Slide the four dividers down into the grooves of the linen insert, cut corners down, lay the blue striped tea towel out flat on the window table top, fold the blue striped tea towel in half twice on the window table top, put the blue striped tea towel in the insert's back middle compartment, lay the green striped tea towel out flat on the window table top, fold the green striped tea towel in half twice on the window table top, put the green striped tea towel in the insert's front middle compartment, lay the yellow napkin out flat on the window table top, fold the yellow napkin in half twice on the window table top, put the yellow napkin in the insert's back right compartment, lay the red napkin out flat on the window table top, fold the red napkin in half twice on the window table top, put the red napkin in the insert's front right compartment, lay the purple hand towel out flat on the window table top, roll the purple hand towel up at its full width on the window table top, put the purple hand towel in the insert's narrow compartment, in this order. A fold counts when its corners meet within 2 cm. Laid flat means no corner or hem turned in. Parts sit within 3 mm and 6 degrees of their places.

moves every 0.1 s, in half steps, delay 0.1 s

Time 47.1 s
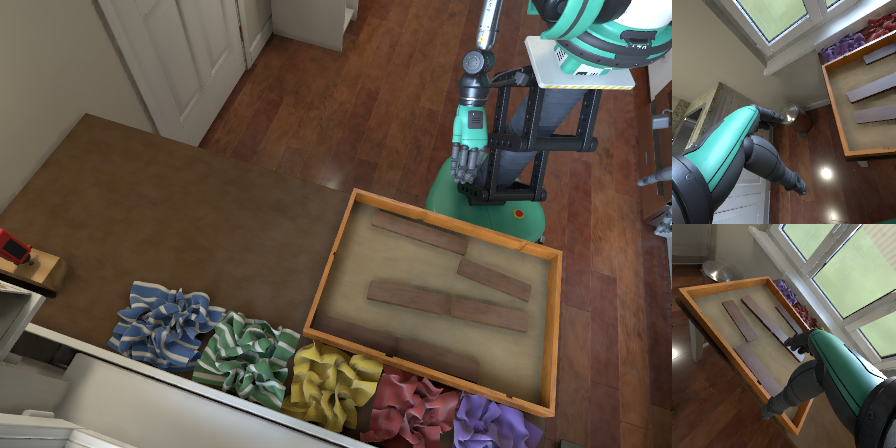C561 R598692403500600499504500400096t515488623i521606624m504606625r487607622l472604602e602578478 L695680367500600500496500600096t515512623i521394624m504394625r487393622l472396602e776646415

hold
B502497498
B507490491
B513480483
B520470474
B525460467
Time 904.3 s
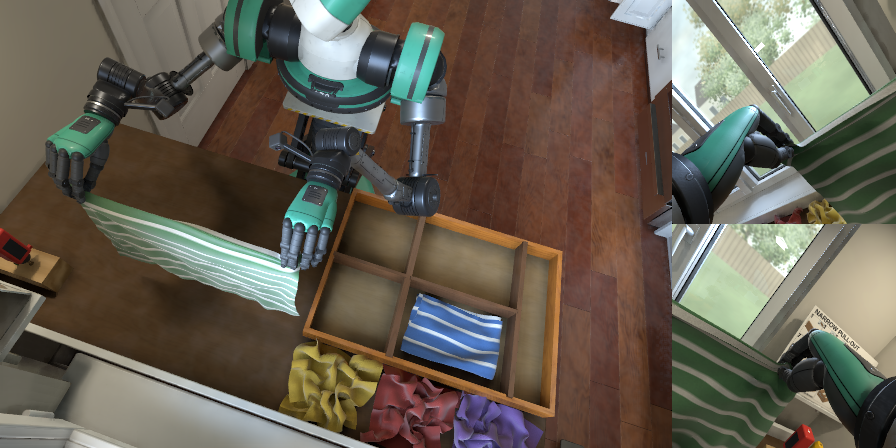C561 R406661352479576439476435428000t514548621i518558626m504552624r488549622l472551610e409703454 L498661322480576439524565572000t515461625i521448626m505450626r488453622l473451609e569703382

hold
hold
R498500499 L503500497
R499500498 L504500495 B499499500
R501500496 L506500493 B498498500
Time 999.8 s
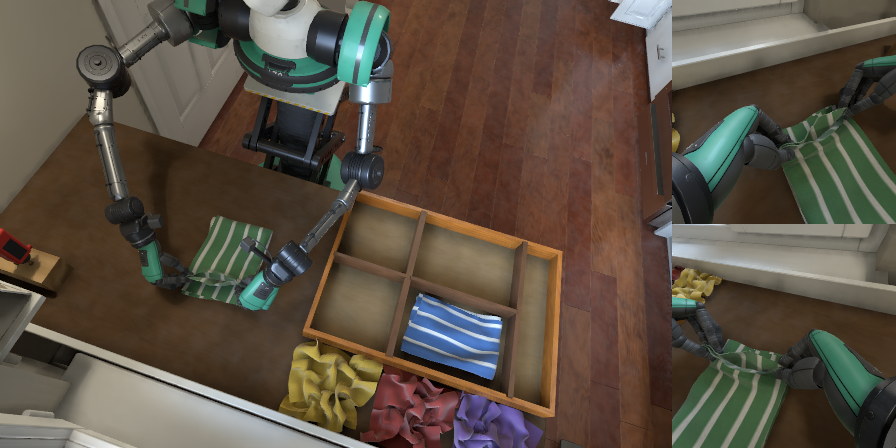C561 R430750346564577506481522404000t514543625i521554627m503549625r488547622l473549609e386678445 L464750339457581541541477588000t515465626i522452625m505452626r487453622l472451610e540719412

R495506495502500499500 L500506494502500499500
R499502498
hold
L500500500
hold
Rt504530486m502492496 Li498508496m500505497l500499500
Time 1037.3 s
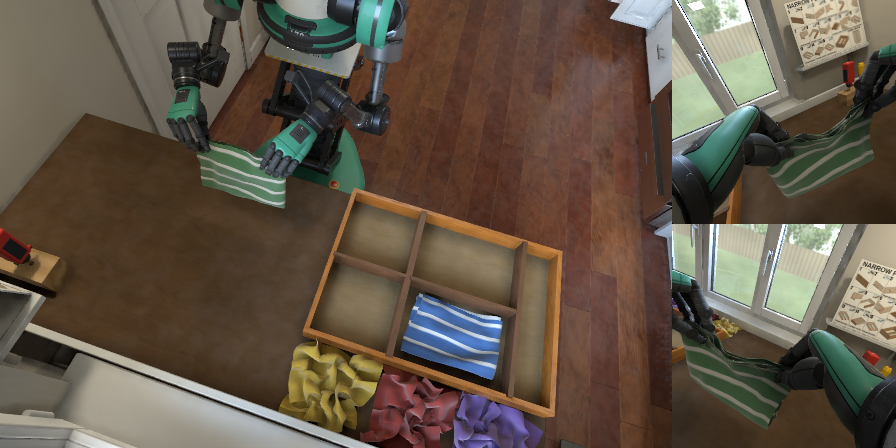C561 R443698411529583453480457412000t514537626i519553626m503551627r487547622l473549609e425731514 L480699399449584484539540583000t515462626i521446627m502449626r487451623l472451609e552732470

R499488498m501492496 Le505490481
R500494500500500500500
R500500500 L500498500
hold
hold
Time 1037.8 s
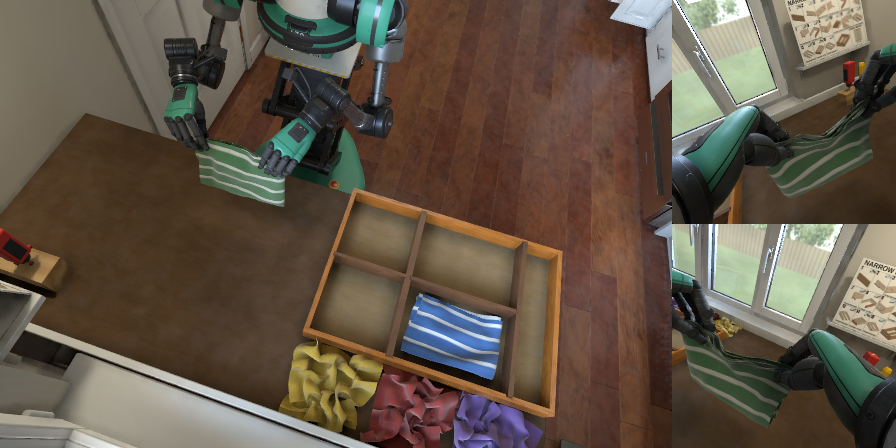C561 R443696410530584454480459411000t515537626i521553626m504551627r487547622l473549609e424730510 L480697398449585486540538584000t515462626i521446627m502449626r487451623l472451609e553730465

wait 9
B500502500
B500507500
L502500501 B500514500
B500521500
B500528500
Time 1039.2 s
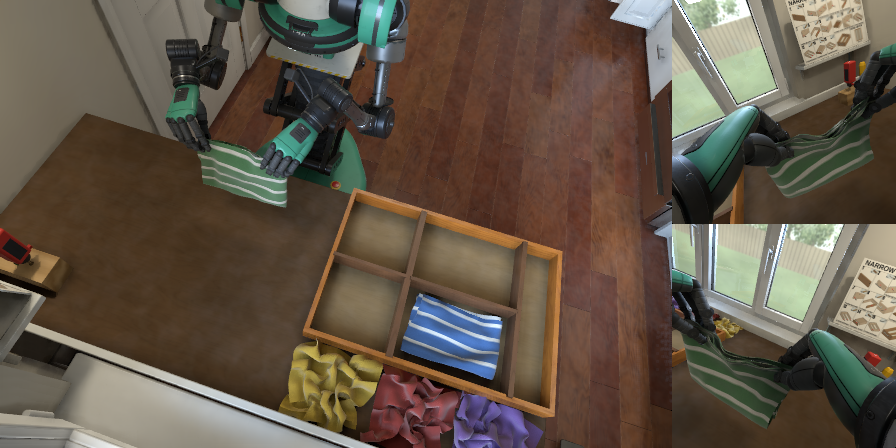C561 R445697410530584454480459411000t515537626i521553626m504551627r487547622l473549609e427730509 L482697397449585486540538584000t515462626i521446627m502449626r487451623l472451609e556729464

B501534500
B501539499
B501545499
B500550500
B500555500
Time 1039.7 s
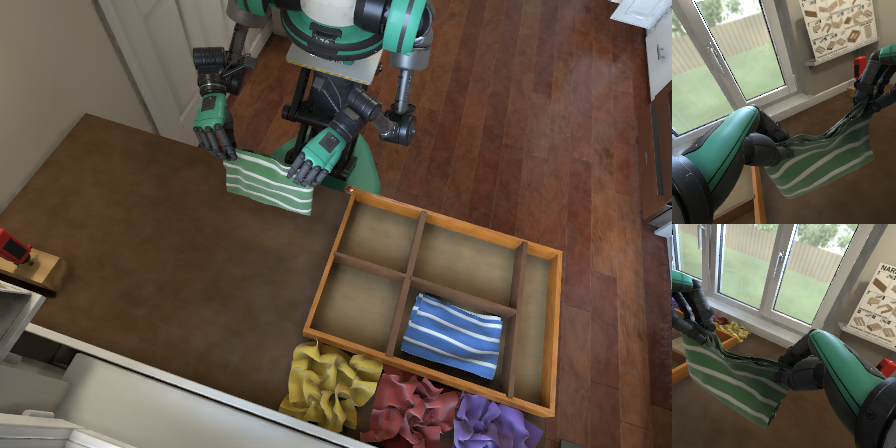C561 R465697403530584454480459411000t515537626i521553627m504551627r487547622l473549609e449730501 L501697390449585486540538583000t515462626i521446627m502449626r487451623l472451609e578730456

B501559500
B501563499
B501565500
B501567500
B501569500
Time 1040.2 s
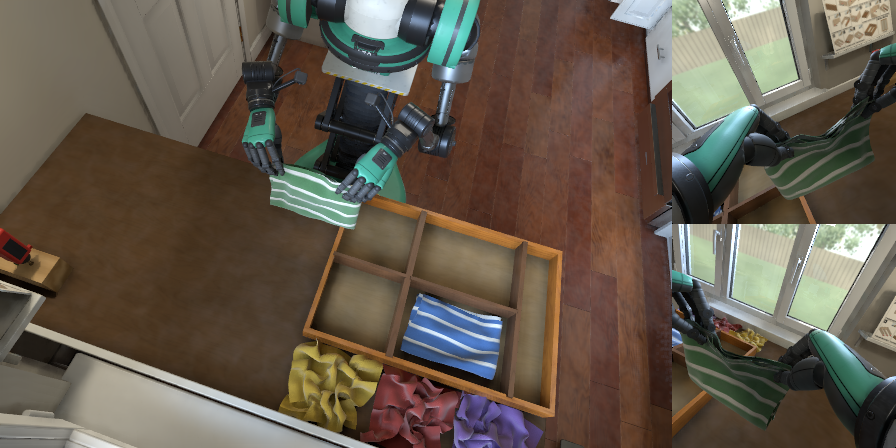C561 R491697393530584454480459411000t515537626i521553626m504551627r487547622l473549609e473730493 L528697381449585486540538583000t515462626i521446627m502449626r487451623l472451609e602730448

B501571499
B501572499
B501571499
B500570500
B501568500
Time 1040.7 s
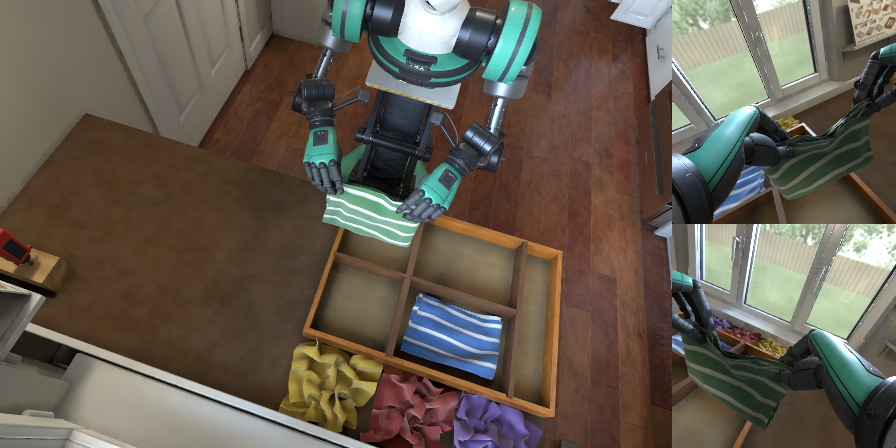C561 R526697381529584454480459411000t515537626i521553626m504551627r487547622l473549609e508730481 L563697369449585486540538583000t515462626i521446627m502449626r487451623l472451609e636730436

B501567500
B501564499
B500561499
B501556500
B501552500
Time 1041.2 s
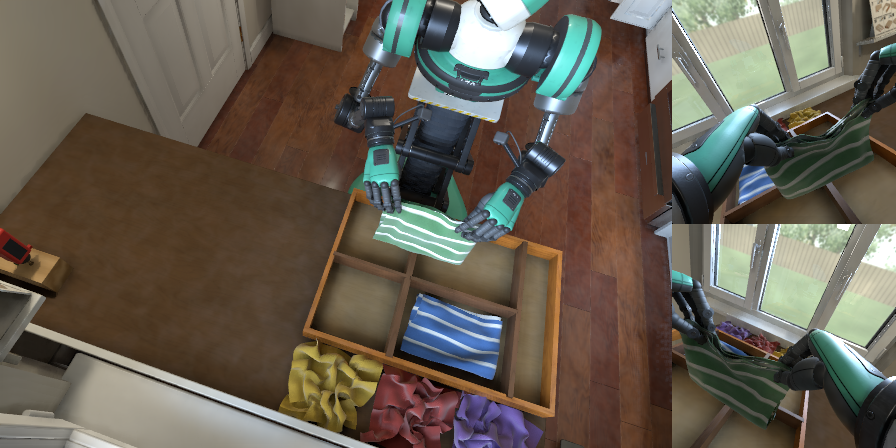C561 R558697370529584454480459411000t515537626i521553627m504551627r487547622l473549609e540730470 L595697357449585486540538583000t515462626i521446627m502449626r487451623l472451609e668730424

B501547500
B500542499
B500536500
B500531500
B500524500
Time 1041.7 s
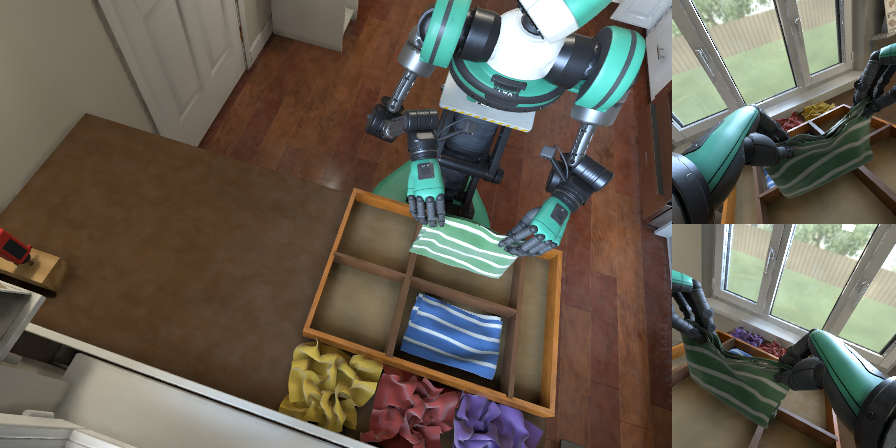C561 R580697362529584454480459411000t515537626i521553627m504551627r487547622l473549609e562730462 L617697350449585486540538583000t515462626i521446627m502449626r487451623l472451609e690730417

B500517500
B500511500
hold
hold
hold
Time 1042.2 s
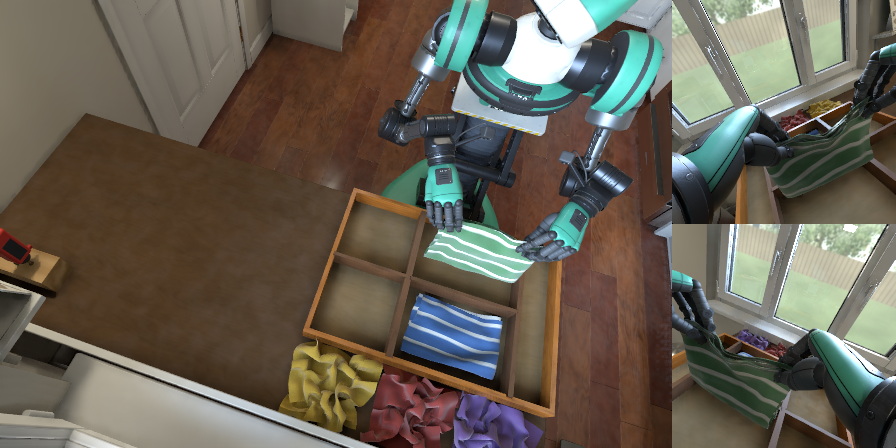C561 R588696360529584454480459411000t515537626i521553627m504551627r487547622l473549609e570730460 L625697347449585486540538583000t515462626i521446627m502449626r487451623l472451609e698730414

hold
hold
hold
hold
hold
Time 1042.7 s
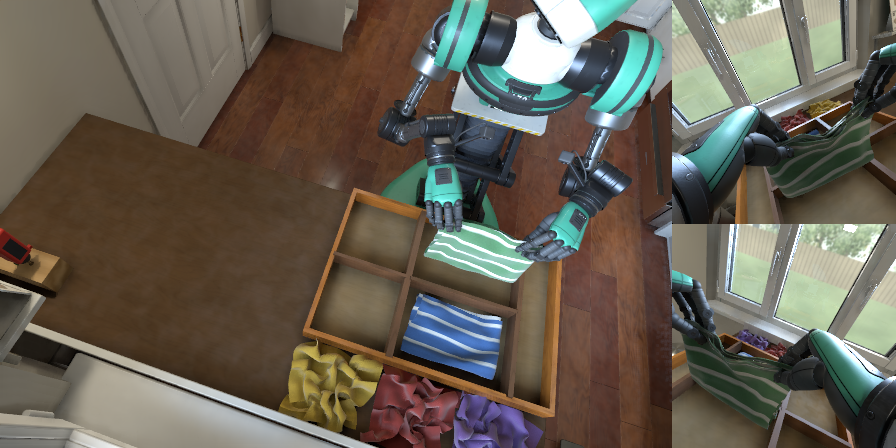C561 R588697360529584454480459411000t515537626i521553627m504551627r487547622l473549609e570730460 L624697347449585486540538583000t515462626i521446627m502449626r487451623l472451609e698730414

hold
hold
hold
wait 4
R504506495501498504500 L502506494497500497500e512498495
R506512487502498509500 L505512489494502492500e524494490
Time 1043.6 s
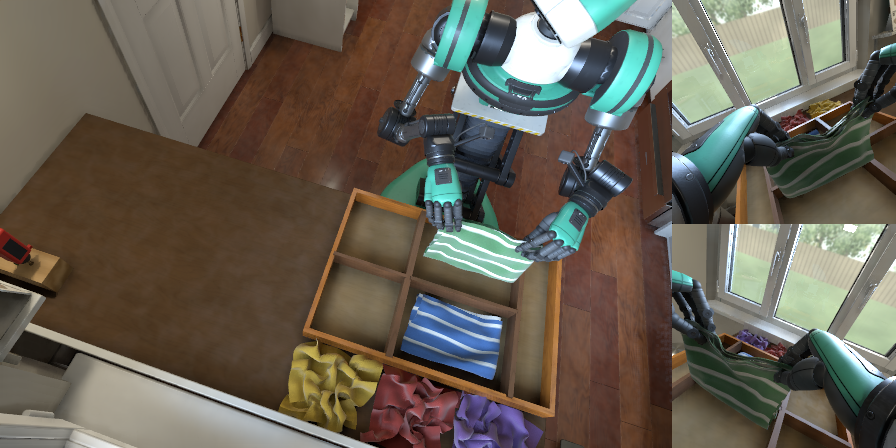C561 R587697360529584454480459411000t515537626i521553627m504551627r487547622l473549609e569730460 L624697347449585486540538583000t515462626i521446627m502449626r487451623l472451609e698730414

R508520479502496513500 L507520481493502490500e527494491
R511524476502494515500 L510524478491502487500e522496496
R510528472501494517500 L510528478487502486500
R508528473502494515500 L508526477487504486500
R506522479502496513500 L505520481491502489500
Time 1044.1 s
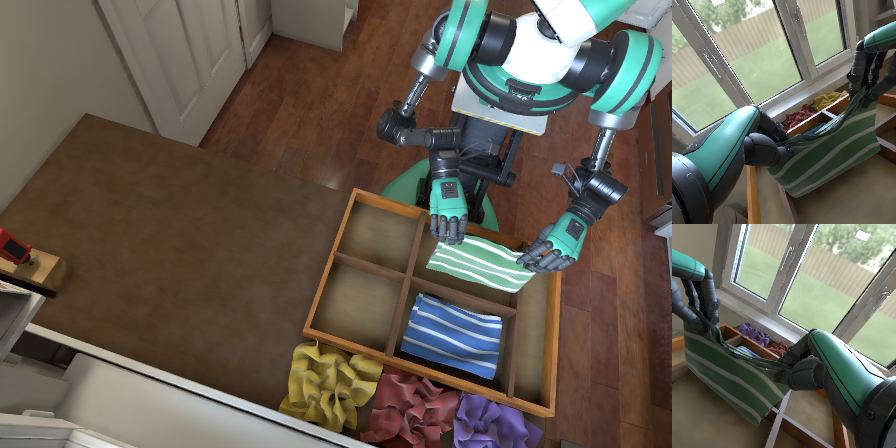C561 R589703354520588457489458410000t515537626i521553626m504551627r487547622l473549609e568728458 L627703342458588479546541579000t515462626i521446627m502449626r487451623l472451609e704729412

R504516485502498509500t502526490i499484494m501491495 L504514487494502492500
R502508492500498506500t502523492i499486495m501492496 L502508494
hold
L500500500
hold
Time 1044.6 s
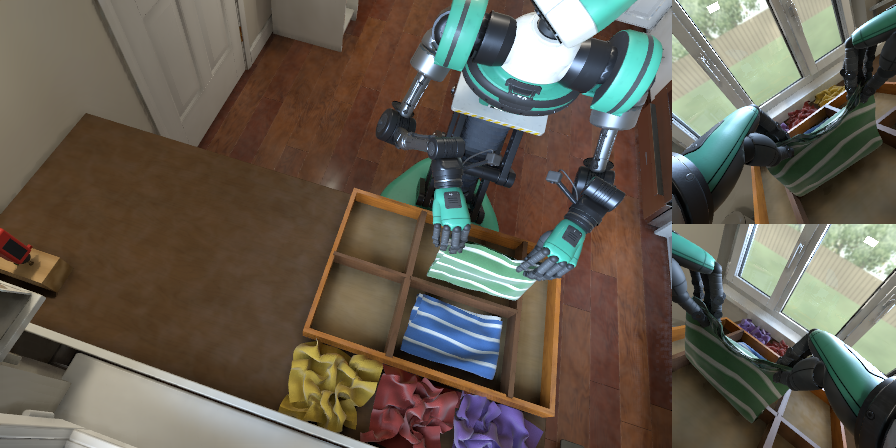C561 R590706351516590458493459409001t515536626i523552626m505552627r487547622l473549609e568727456 L627706339462589476549541577000t515462626i521446627m502449626r487451623l472451609e706728412

hold
hold
hold
hold
hold
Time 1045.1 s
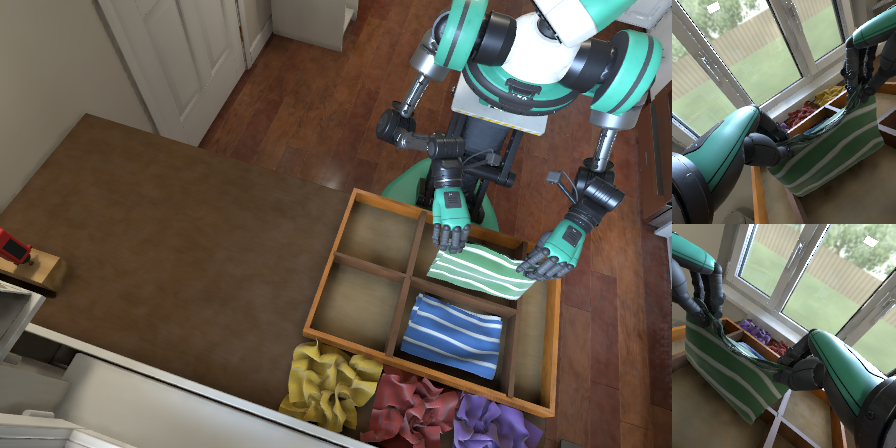C561 R590706351516590458493459409001t515536626i523552626m505552627r487547622l473549609e568727456 L627706339462589477549541577000t515462626i521446627m502449626r487451623l472451609e706728412

hold
hold
hold
hold
R500504500 L499504502
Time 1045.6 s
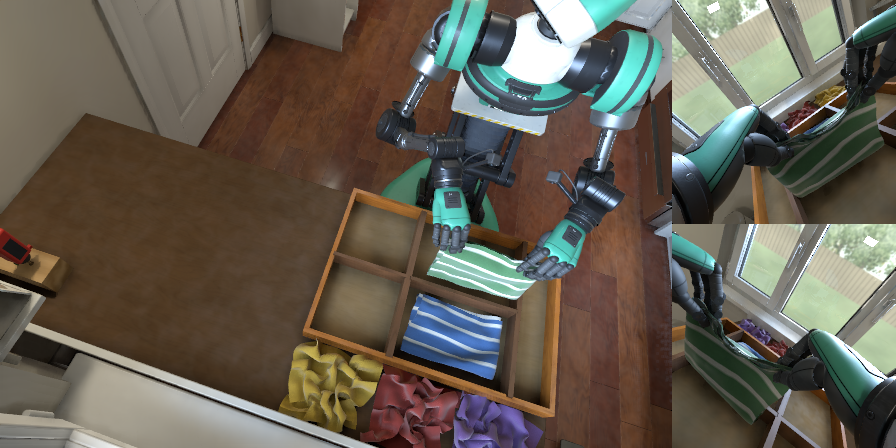C561 R590706351516590458493459409001t515536626i523552626m505552627r487547622l473549609e568727456 L627706339462589477549541577000t515462626i521446627m502449626r487451623l472451609e706728412

R500512500 L498512501
R500522500 L498522501
R499528502 L498528501
R501534502501500498500 L498536501499498498500
R503538505 L499538504
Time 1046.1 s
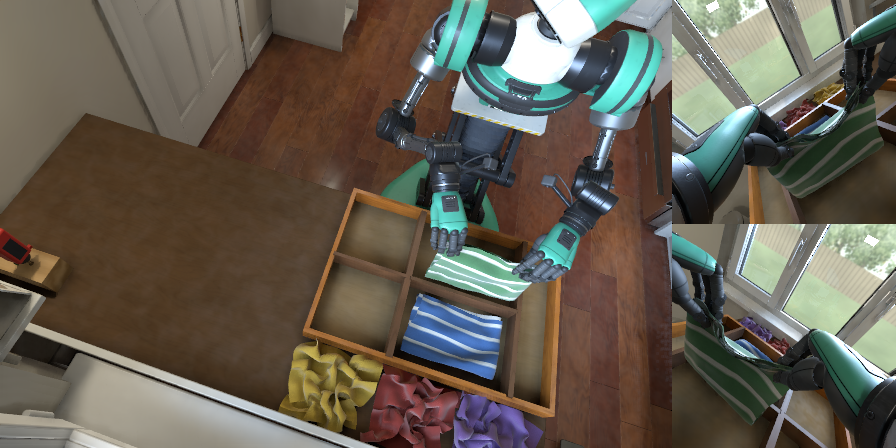C561 R590712351516590458493459409001t515536626i523552626m505552627r487547622l473549609e568729460 L627712339463590476549541577000t515462626i521446627m502449626r487451623l472451609e707730415

R502540507 L500540508
R503540511 L503538511
R504540516 L504536516
R505538520 L507536519
R506536523 L507536521
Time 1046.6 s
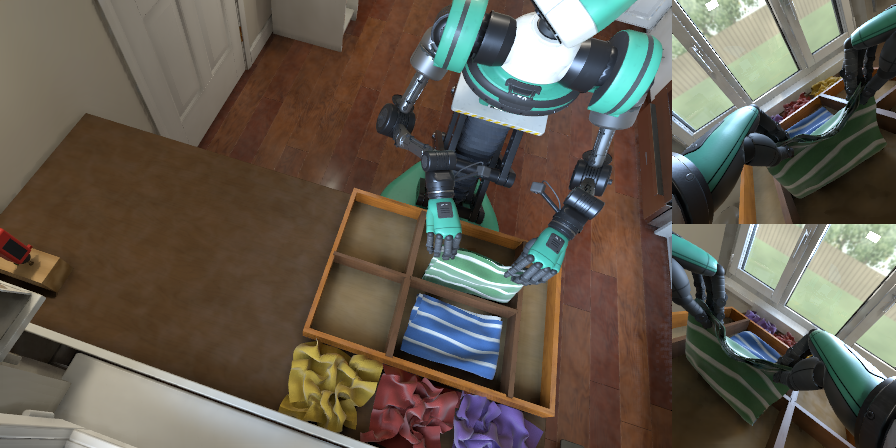C561 R591722354516590459493459409001t515536626i523552626m505552627r487547622l473549609e570732466 L627721342463590476549541577000t515462626i521446627m502449626r487451623l472451609e709732421

R507534521 L507534521
R507534521 L506534523
R507534521 L506534523
R509534521 L506534523502500499500
R509534521502500501500 L506534523
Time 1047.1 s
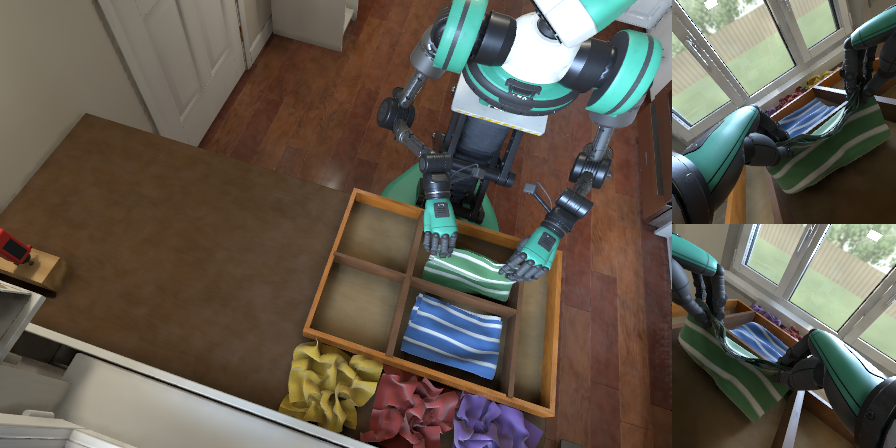C561 R593732360516589458493459409001t515536626i523552626m505552627r487547622l473549609e571735477 L629731348463590476549541577000t515462626i521446627m502449626r487452623l472451609e714735431

R508532523506500500500 L507532525505500497500
R507530527509500498500 L509530527507502498500
R509530527509500498500 L509528527507502496500
R511528526508500500500 L509528527507500496500
R510524524508500500500 L507524525507500496500
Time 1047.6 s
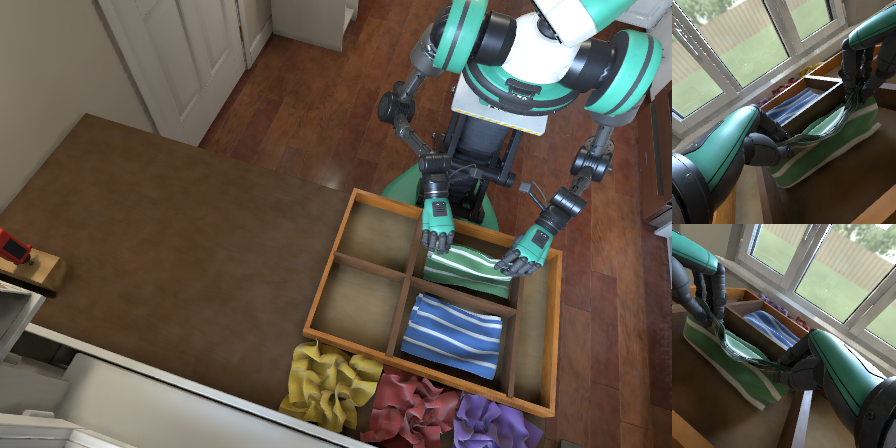C561 R595740366517592464493465407001t515536626i523552626m505552627r487547622l473549609e572736484 L631739355466592481550535579000t515462626i521446627m502449626r487452623l472451609e718735437

R507520519506500500500 L507520521505500495500
R504514514504500499500 L504514514
R503510511504500499500 L504510509503500497500
hold
hold
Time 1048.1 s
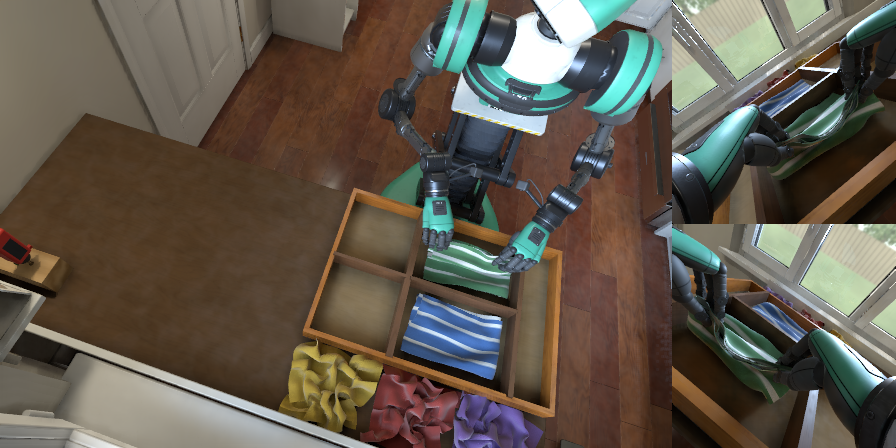C561 R596743370517593468492469405001t515536626i523552626m505552627r487547622l473549609e573736486 L632743358468593484551531580000t515462626i521446627m502449626r487452623l472451609e719736440

hold
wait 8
R501500502 L501502502
R501502502 L501504502
R503504503 L503504503
R501506504502500501500 L503506505502500501500
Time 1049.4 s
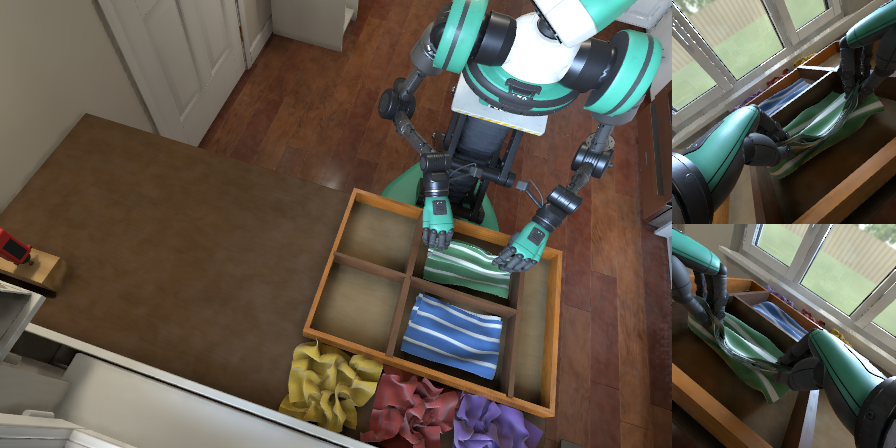C561 R596744370517593468493469405001t515536626i523552626m505552627r487547622l473549609e573736487 L633743359468593484551531580000t515462626i521446627m502449626r487452623l472451609e719735440

R501506504 L502506507502500499500
R500506506502500501500 L500506506502500499500
R500508506502500501500 L501506504502500499500
R500508508504500501500 L503508505
R502508507 L503508505502500499500
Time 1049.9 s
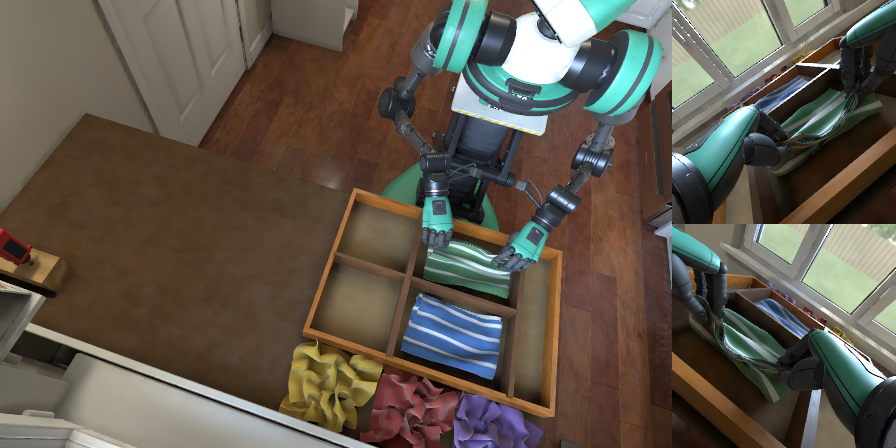C561 R597746372517594470493470405001t515536626i523552626m505552627r487547622l473549609e573736488 L633745360469594486551529581000t515462626i521446627m502449626r487452623l472451609e719735441

R502506507 L502506507502500499500
R500506506502500499500 L502506507502500499500
R500506506 L502508507502500499500
R500508506504500501500 L502508507502500499500
R500508506 L502508507502500499500
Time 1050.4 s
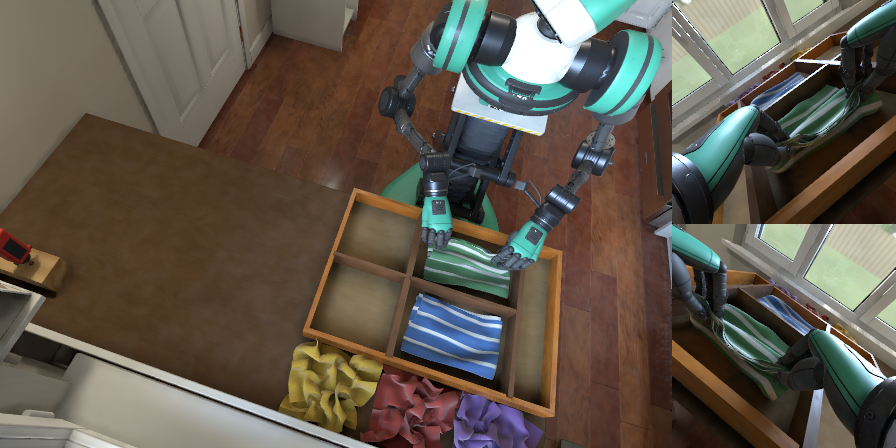C561 R597748374517594472493473404001t515536626i523552626m505552627r487547622l473549609e573736489 L634747362470595488552527581000t515462626i521446627m502449626r487451623l472451609e720735442

R500506506502500501500 L502506507502500499500
R500506506502500501500 L502508507502500499500
R500506506 L503506505
R501506504502500501500 L503506505502500499500
R500498500500500500500t502525491 L500500500500500500500r502506497
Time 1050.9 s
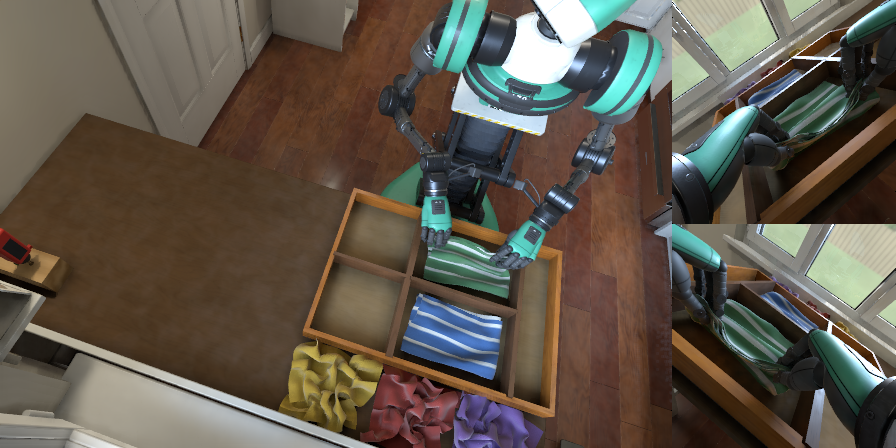C561 R597749375516595473493474404001t515536626i523552626m505552627r487547622l473549609e573736491 L634749363471595489552525582000t515462626i521446627m502449626r487451623l472451609e721735443

Rt502527490i497486494m500491495 L499498498500500500500
R501498498
hold
R500500500502500501500m500491496
hold
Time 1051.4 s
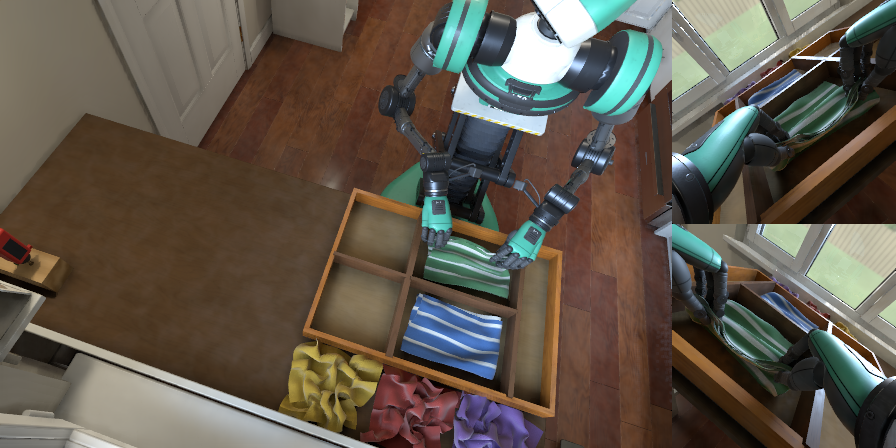C561 R597749375517595473493474404001t514537626i520553626m504552627r487547622l473549609e573736490 L634748363471595489552525581000t515462626i521446627m502449626r488452622l472451609e720735443

Rt502524492i500486495
Rt502523492i500487495m501492496
hold
Rt502524492
hold
R500498500
R499492498498500499500 L501492498499500502500
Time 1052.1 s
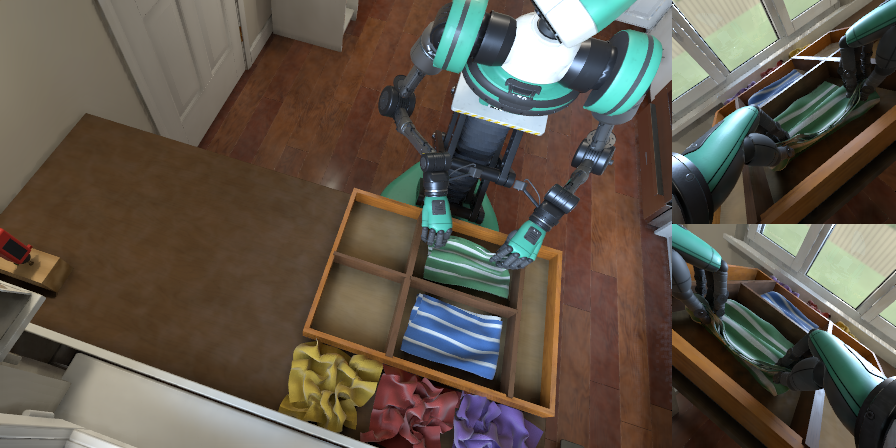C561 R597749375516595474493474404001t515535627i522551626m504552627r487547622l473549609e573736490 L634748363471595489552525581000t515462626i521446627m502449626r488452622l472451609e720735443

R497484495494500498500 L499484496497500503500
R495474495492500500500 L498474493493500504500
R496468493489500501500 L499468489490498506500
R494462490485500500500 L498462487488498507500
R493458490485500500500 L494458484488500507500
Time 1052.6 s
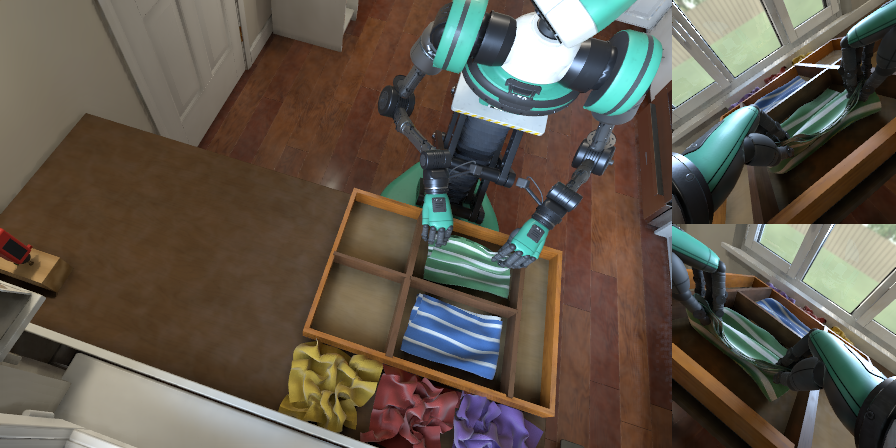C561 R597744373517594469493469405001t515535627i522551626m504552627r487547622l473549609e573736490 L634744362468593485551531580000t515462626i521445627m502449626r488453622l472451609e720735442

R492456485487502501500 L493456481488500507500
R491456481489502501500 L493458479490500506500
R490460476494500500500 L492460477
R489462474 L491462474
R490462470 L489462472
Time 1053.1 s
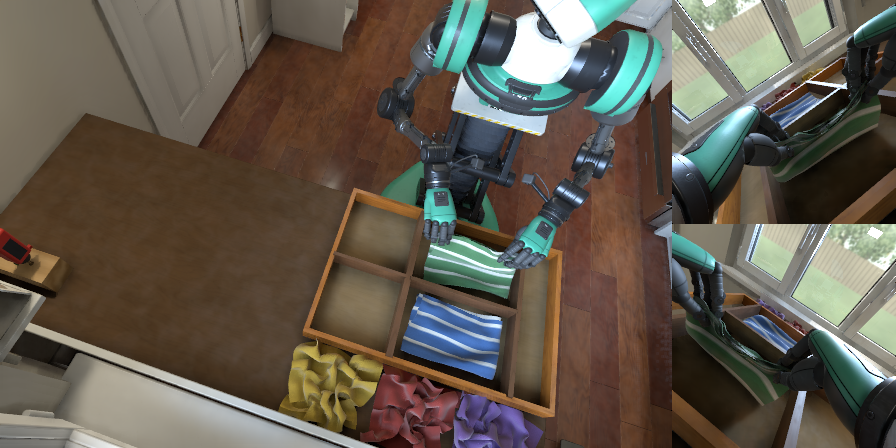C561 R595733369516590459493460409001t515535627i522551626m504552627r487547622l473549609e572735486 L632733356463590477549540577000t515462626i521445627m502449626r488454622l472451609e718735438

R492462469 L490462470
R492462469 L490462470
R492462471 L490462470
R492462471 L490464470
R492464469 L488466468
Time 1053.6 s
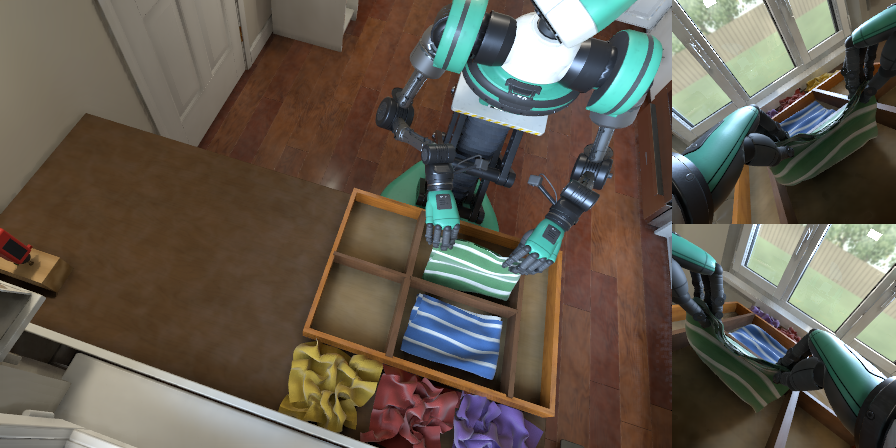C561 R592724361516590460493460409001t515535627i522551626m504552627r487547622l473549609e570734474 L629723349463590477549540577000t515462626i521445627m502449626r488454622l472451609e713734427

R491470466 L488472463
R489476466 L488478461
R488484468 L489486464
R489488472 L492490471498500501500
R491492481 L493492479
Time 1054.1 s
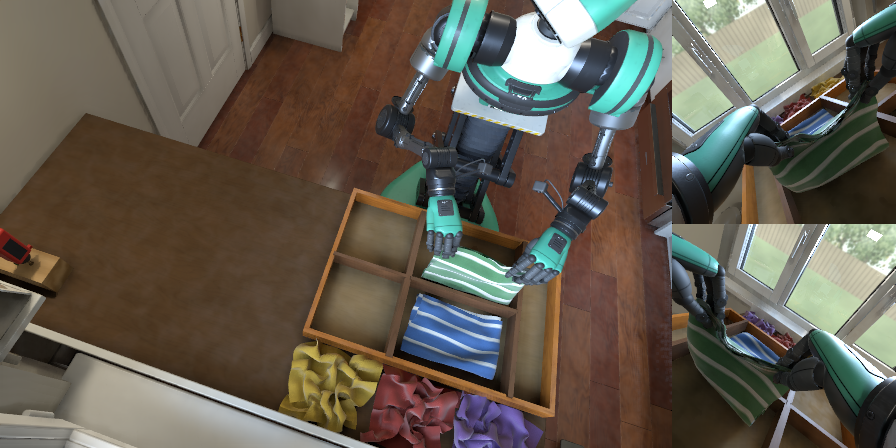C561 R590717352516590460493460408001t515535627i522551626m504552627r487547622l473549609e569730463 L626717339463590477549540577000t515462626i521445627m502449626r488454622l472451609e707731417

R495494488 L496494486
R497498495 L498496493
hold
hold
hold
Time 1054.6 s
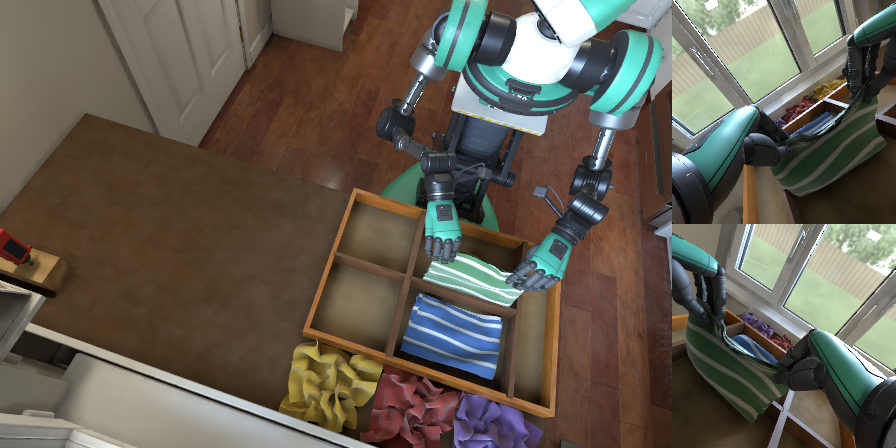C561 R588716349516590459493460409001t515535627i522551626m504552627r487547622l473549609e568729460 L625716336463590476549541577000t515462626i521445627m502449626r488454622l472451609e706730415

R500498500
hold
hold
hold
hold
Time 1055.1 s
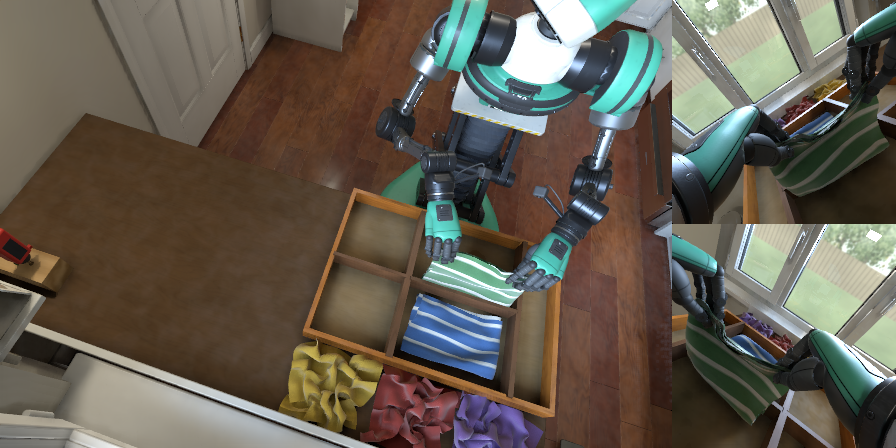C561 R588716349516590459493460409001t515535627i522551626m504552627r487547622l473549609e568729460 L625716336463590476549541577000t515462626i521445627m502449626r488454622l472451609e706730415

hold
hold
hold
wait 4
R499504502 L500504500
R499510502 L499510502
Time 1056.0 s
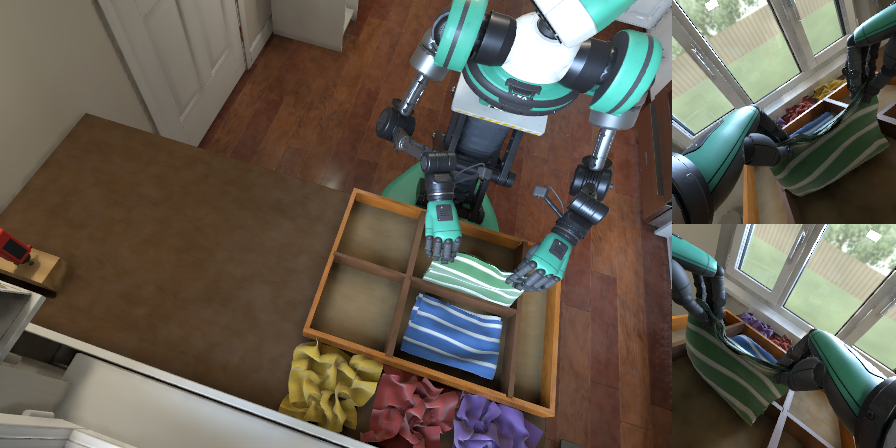C561 R588716349516590459493460409001t515535627i522551626m504552627r487547622l473549609e568729460 L625716336463590476549541577000t515462626i521445627m502449626r488454622l472451609e706730415

R499516502498500501500 L501518504
R499522502 L501522504
R501526504 L503526505
R502530507 L504528507
R504528509 L507526512
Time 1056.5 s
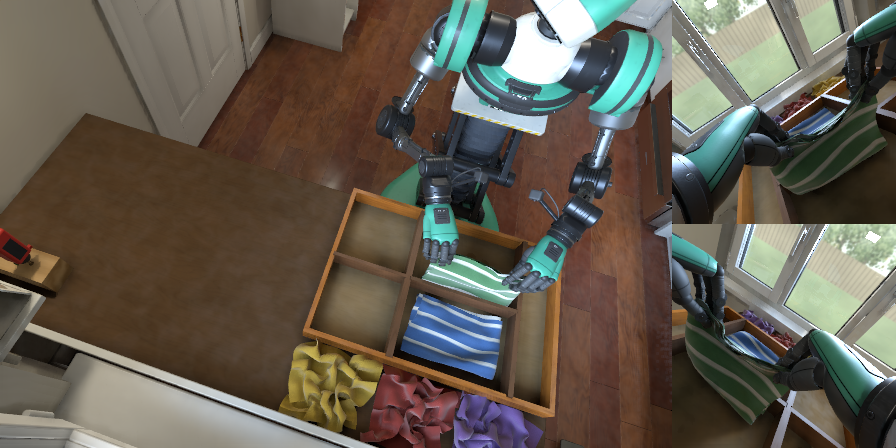C561 R588721350516590458493459409001t515535627i522551626m504552627r487547622l473549609e569731463 L625722337463590476549541577000t515462626i521445627m502449626r488454622l472451609e707731418

R506524514 L507522519
R507520521 L508520523
R506522523 L507522525
R507522521 L508520523
R507520519 L508520523
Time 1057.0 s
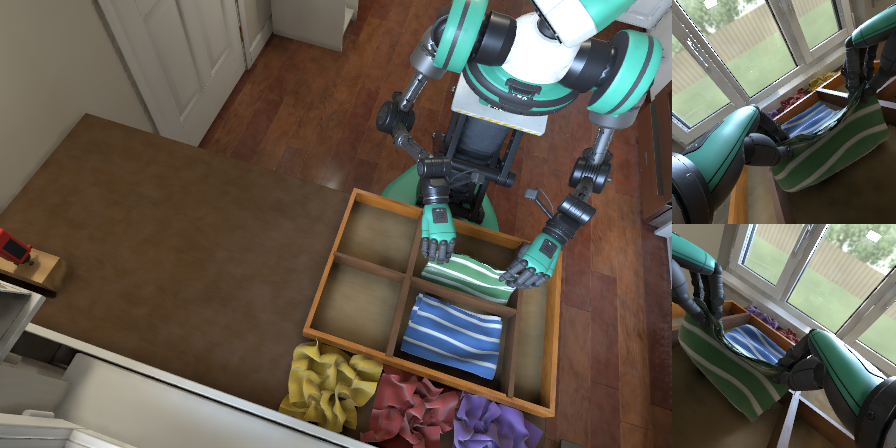C561 R590728354516590458493459409001t515535627i522551626m504552627r487547622l473549609e570733470 L627728342463590476549541577000t515462626i521445627m502449626r488454622l472451609e711733424

R509518521 L508520523
R507518521 L506520524
R506520523 L506518523
R506522524 L506518523
R506524524 L507520521
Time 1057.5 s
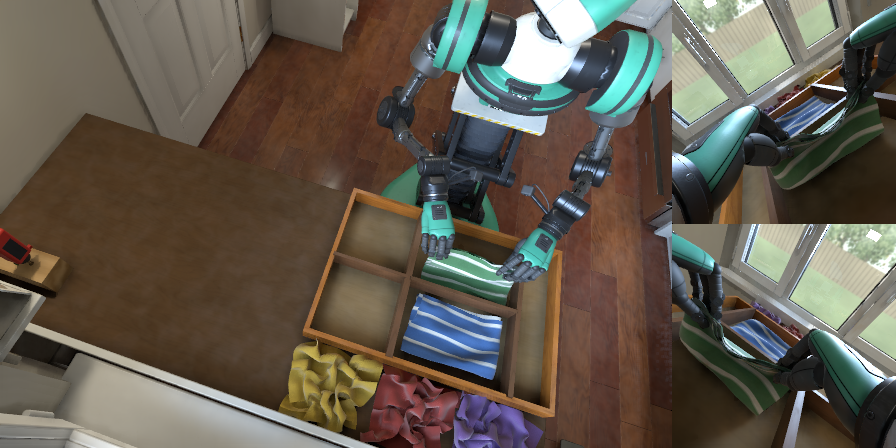C561 R592733359516590458493459409001t515535627i522551626m504552627r487547622l473549609e571735477 L629733348463590476549541577000t515462626i521445627m502449626r488454622l472451609e714735431

R506524523 L507522521
R508524523 L509522521
R510524522 L508522523
R510522522 L508522523502500499500
R509520521504500501500 L508522523504500499500
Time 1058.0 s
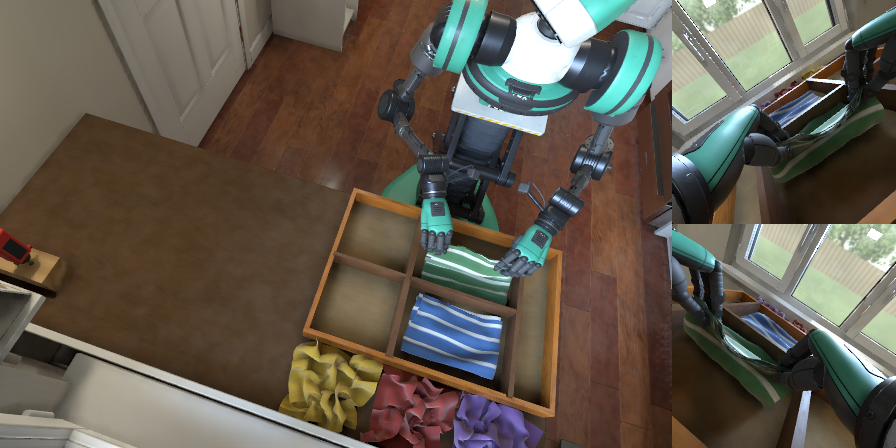C561 R594740365516590458493459409001t515535627i522551626m504552627r487547622l473549609e572736485 L631739353463590476549541577000t515462626i521445627m502449626r488454622l472451609e718736438

R506520523508500500500 L508522523507500496500
R507520521511500499500 L509520521508500494500
R507518519511500499500 L505518518508500494500
R506514516509500498500 L504516516508500494500
R505510512506500500500 L503510511507500496500
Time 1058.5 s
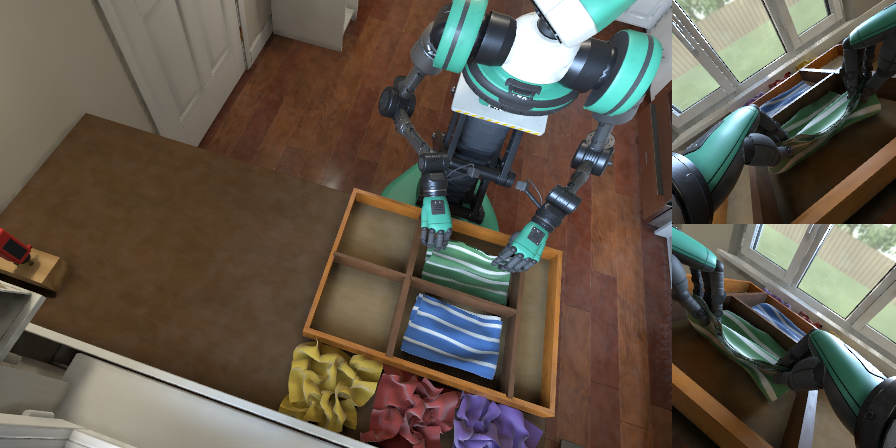C561 R596745371516592465493466406001t515535627i522551626m504552627r487547622l473549609e573736489 L633744359466592482550534579000t515462626i521445627m502449626r488454622l472451609e720736442

R502506507506500500500 L502506509
R501504504
hold
hold
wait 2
R502500501 L501502502502500499500
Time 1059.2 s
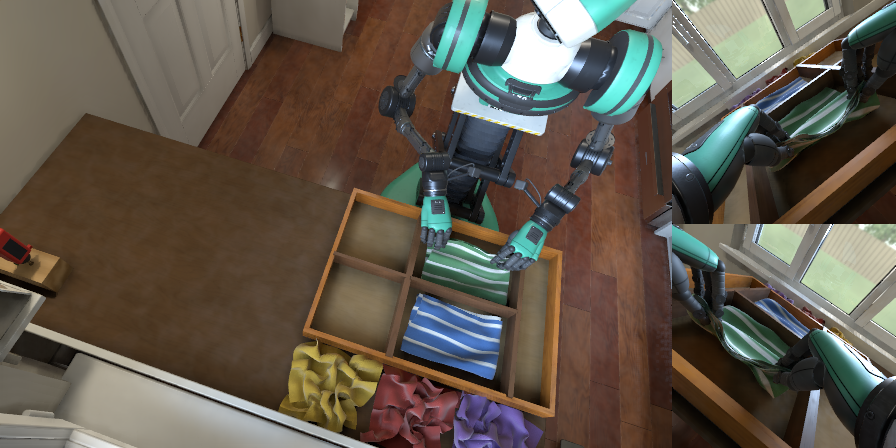C561 R596746372516593468493469405001t515535627i522551626m504552627r487547622l473549609e573736490 L633745360468593484551531580000t515462626i521445627m502449626r488454622l472451609e720736443

R501502502
R503502505502500501500 L501502504502500499500
R500502506504500499500 L502504507503500497500
R502504509504500499500 L504504509503500497500
R502506509504500499500 L504504509505500497500
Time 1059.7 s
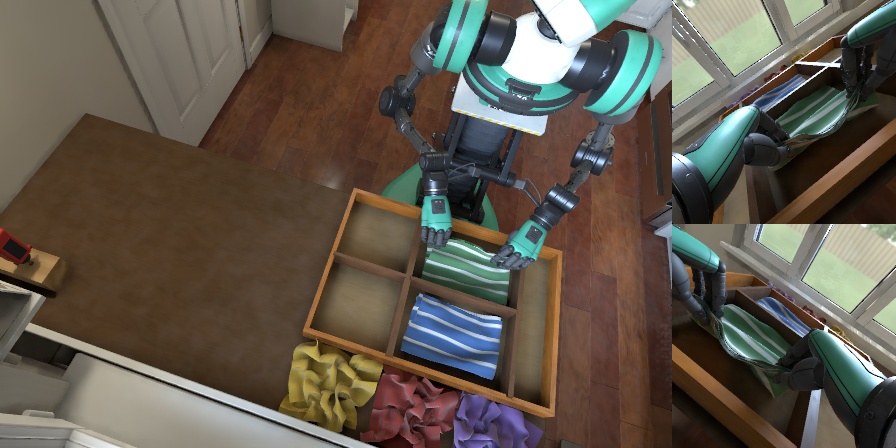C561 R596747373517594470492470405001t515535627i522551626m504551627r487547622l473549609e573736490 L633746362469594486551529581000t515462626i521445627m502449626r488454622l472451609e720736442

R502506507506498500500 L502504507505500497500
R502506507 L502504507505500497500
R502506507504500501500 L502504507
R504506509504500499500 L504506509503502497500
R504504509506500500500 L504504509505502497500
